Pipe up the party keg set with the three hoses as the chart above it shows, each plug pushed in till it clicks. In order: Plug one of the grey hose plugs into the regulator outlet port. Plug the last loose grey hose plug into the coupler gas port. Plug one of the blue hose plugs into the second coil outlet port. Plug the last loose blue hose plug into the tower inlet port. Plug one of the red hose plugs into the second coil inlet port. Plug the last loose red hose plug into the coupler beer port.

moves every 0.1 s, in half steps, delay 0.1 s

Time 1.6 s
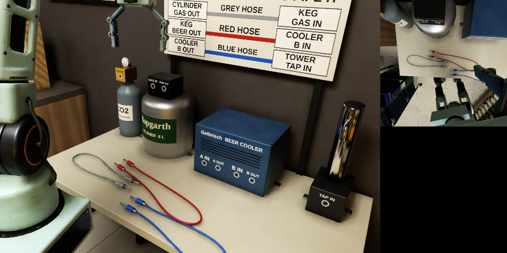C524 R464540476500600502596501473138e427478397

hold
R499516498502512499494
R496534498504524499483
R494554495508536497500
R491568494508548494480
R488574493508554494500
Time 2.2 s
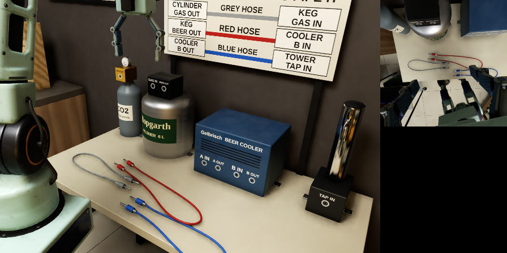C524 R463547476501600504590501457121e426476394

R487576495508554494482
R489576491507556493500
R488578489507558493482
R490576490506556491500
R493578490505556489481
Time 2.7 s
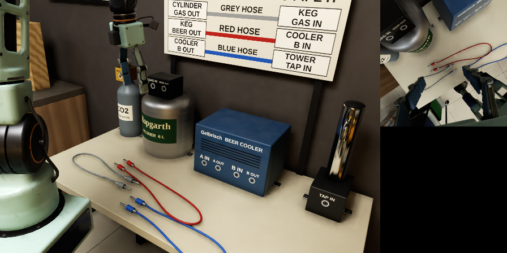C524 R460568474511599508556500417092e424475389

R492582491505558489500
R492582491503558491481
R489580491503558491500
R489578491502556489481
R487580492499556488500
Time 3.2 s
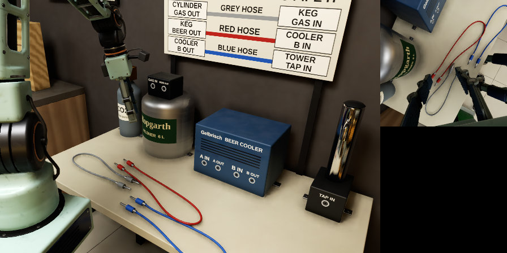C524 R458590471523597502506500400061e420478398

R488582493498558489481
R491584494498558489500
R492588491497554492488
R493596490498544494500
R496598491498530494500
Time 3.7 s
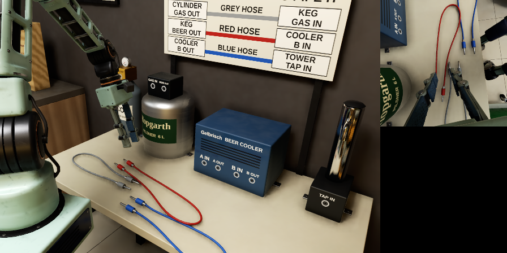C524 R455613469529594485454500411031e411489418

R497582492501516497500
R499556498500506500500
R502528499
hold
R499500498
